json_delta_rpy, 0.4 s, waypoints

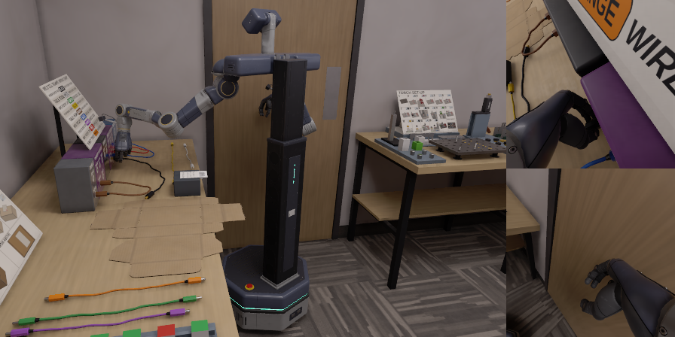R 379 -332 172, 2 21 -98, 100 -9 0, 28, tips 15 25 124, 24 68 125, 6 69 125, -10 40 66, -21 39 60. L 476 575 55, 44 -6 -90, 80 -43 42, 15, tips 13 -31 124, 23 -60 125, 7 -61 125, -10 -43 56, -22 -42 50. Base. Camera -1272 1283 667, 69 -64 -35, -67 -74 2

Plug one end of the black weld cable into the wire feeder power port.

{"right": {"position": {"x": 0.4, "y": 0.7, "z": 0.1}, "thumb": {"thumb_x": 0.2, "thumb_y": 0.4, "thumb_z": 0.0}, "index": {"index_x": 0.0, "index_y": -0.3, "index_z": 0.0}, "middle": {"middle_x": 0.0, "middle_y": -0.8, "middle_z": -0.1}, "ring": {"ring_x": 0.0, "ring_y": 0.3, "ring_z": -0.4}, "little": {"little_x": 0.3, "little_y": -0.1, "little_z": 0.1}}, "left": {"position": {"x": -2.1, "y": -3.7, "z": 2.1}, "rotation": {"roll": 0.2, "pitch": -0.2, "yaw": 0.1}, "grip": 0.01, "thumb": {"thumb_x": 4.0, "thumb_y": -16.2, "thumb_z": -5.0}, "index": {"index_x": -0.4, "index_y": 6.6, "index_z": -2.8}, "middle": {"middle_x": -0.7, "middle_y": 9.7, "middle_z": -4.1}, "ring": {"ring_x": -0.4, "ring_y": 0.4, "ring_z": 0.1}, "little": {"little_x": 0.6, "little_y": 0.4, "little_z": 0.3}}, "base": {"forward": -0.1, "left": 0.2, "turn_left": 0.0}}
